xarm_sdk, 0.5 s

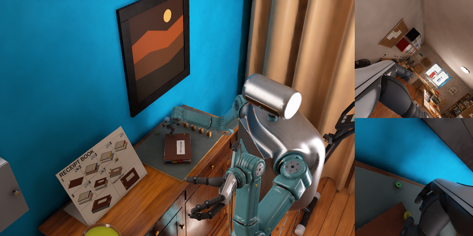R 349 -560 66, 0 0 -100, 15 -99 0, 21, tips 17 22 106, 17 72 108, 7 43 74. L 465 408 611, 99 -11 0, -11 -99 0, 96, tips 15 12 123, 21 -106 124, 4 -106 125. Base. Camera 621 1024 1339, -16 -79 -59, -97 22 -3
right.set_servo_cartesian([349.4, -559.5, 65.9, 179.9, 0.3, 8.7])
right.set_gripper_position(189)
right.move_thumb(17.0, 21.5, 106.4)
right.move_index(16.6, 72.4, 107.7)
right.move_middle(6.6, 43.3, 74.0)
left.set_servo_cartesian([464.7, 408.0, 611.1, 61.9, -89.9, 111.6])
left.set_gripper_position(850)
left.move_thumb(15.1, 12.0, 123.1)
left.move_index(21.2, -105.6, 124.3)
left.move_middle(4.1, -106.2, 125.3)
base.move(0.0, 0.0, 0.0)

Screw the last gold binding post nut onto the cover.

right.set_servo_cartesian([401.9, -612.6, 57.3, 180.2, 0.2, 47.6])
right.set_gripper_position(190)
right.move_thumb(16.9, 21.3, 106.4)
right.move_index(16.6, 72.5, 107.6)
right.move_middle(6.6, 43.2, 73.6)
left.set_servo_cartesian([464.8, 407.6, 611.1, 69.0, -89.9, 104.4])
base.move(0.1, 0.1, 0.0)
